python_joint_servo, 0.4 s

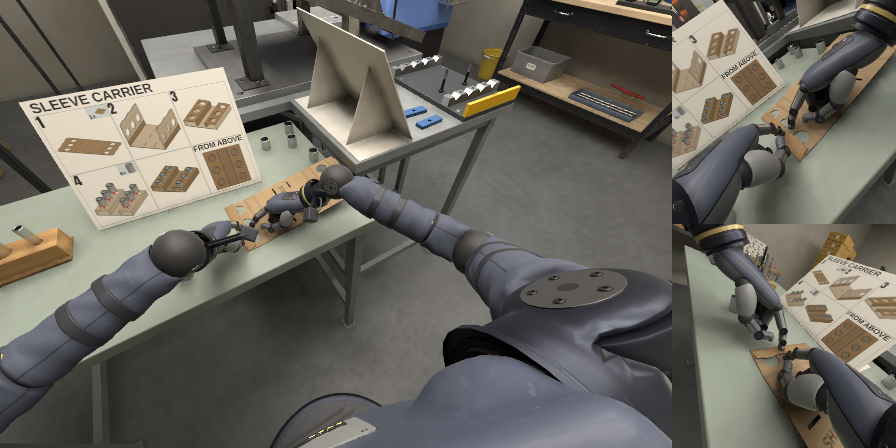R joints 33 36 -38 96 67 -55 -10, 554 -106 -7, 1 29 -96, 71 68 21, 0, tips 33 78 95, 29 111 121, 6 41 64, -10 37 59, -22 37 54. L joints 55 26 -73 106 28 -72 65, 529 0 7, 3 -14 -99, -97 22 -6, 0, tips 33 -78 95, 30 -111 121, 5 -40 64, -10 -38 59, -22 -37 55. Torso joints 677. Base. Camera 114 -36 533, 56 -31 -77, -48 -88 0
right.servo_j([0.574, 0.622, -0.665, 1.684, 1.168, -0.959, -0.178])
right.gripper.move(0.000)
right.move_thumb(0.033, 0.078, 0.095)
right.move_index(0.029, 0.111, 0.121)
right.move_middle(0.006, 0.041, 0.064)
right.move_ring(-0.010, 0.037, 0.059)
right.move_little(-0.022, 0.037, 0.054)
left.servo_j([0.958, 0.462, -1.275, 1.857, 0.485, -1.262, 1.142])
left.gripper.move(0.000)
left.move_thumb(0.033, -0.078, 0.095)
left.move_index(0.030, -0.111, 0.121)
left.move_middle(0.005, -0.040, 0.064)
left.move_ring(-0.010, -0.038, 0.059)
left.move_little(-0.022, -0.037, 0.055)
torso.move(0.677)
base.move(0.000, 0.000, 0.000)

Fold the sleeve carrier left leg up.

right.servo_j([0.608, 0.637, -0.669, 1.718, 1.156, -1.033, -0.118])
right.move_index(0.025, 0.101, 0.125)
right.move_ring(-0.010, 0.038, 0.058)
left.servo_j([0.961, 0.456, -1.278, 1.846, 0.500, -1.262, 1.131])
left.move_thumb(0.033, -0.078, 0.094)
left.move_index(0.031, -0.108, 0.122)
left.move_ring(-0.010, -0.037, 0.059)
